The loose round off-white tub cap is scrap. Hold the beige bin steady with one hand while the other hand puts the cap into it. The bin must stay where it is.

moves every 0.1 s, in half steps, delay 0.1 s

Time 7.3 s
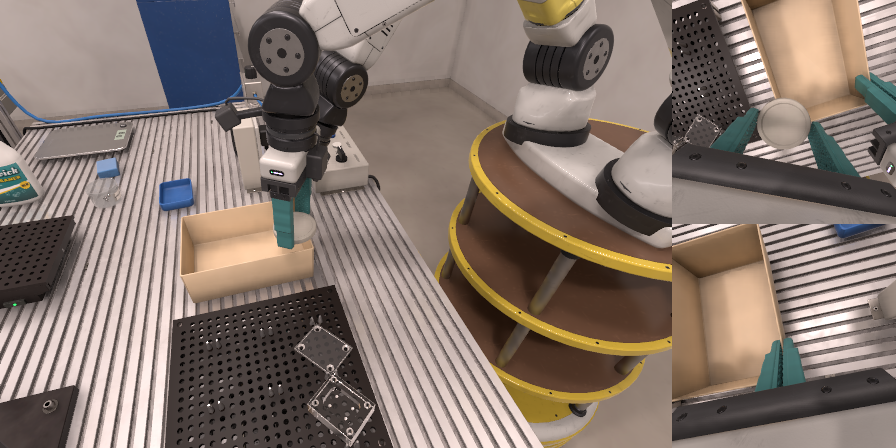C541 R476609387457589485472503596003e559481420 L486592355496600502527500596069e573488347

L425550540500510502500
R502500500 L439574531
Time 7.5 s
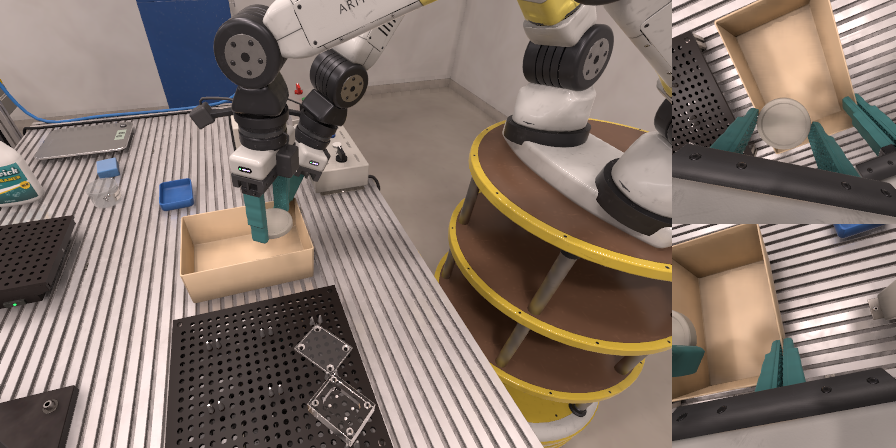C541 R476609387457589485472503596003e559481420 L476595360496600502532499595069e565497351

L458584519
L475582510
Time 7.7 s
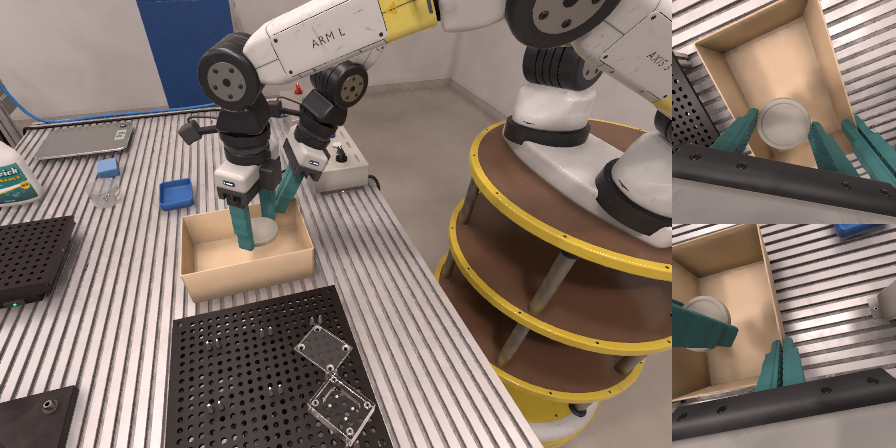C541 R476609387457589485472503596003e559481420 L470604364496600502533499594069e558507354

L486570505
L492554503
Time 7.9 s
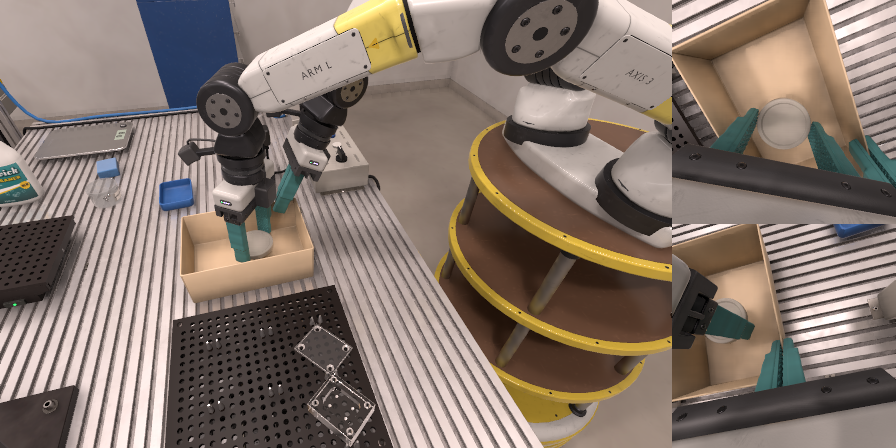C541 R476609387457589485472503596003e560481420 L468613364496600502533500594069e555515355

L494536504
L498522502
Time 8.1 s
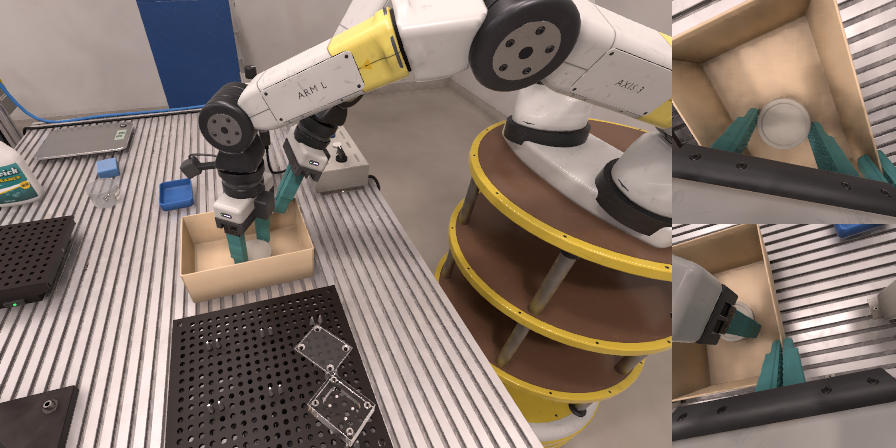C541 R476609387457589485472503596003e560481420 L467619365495600502533500594069e553519356

L500510500
hold
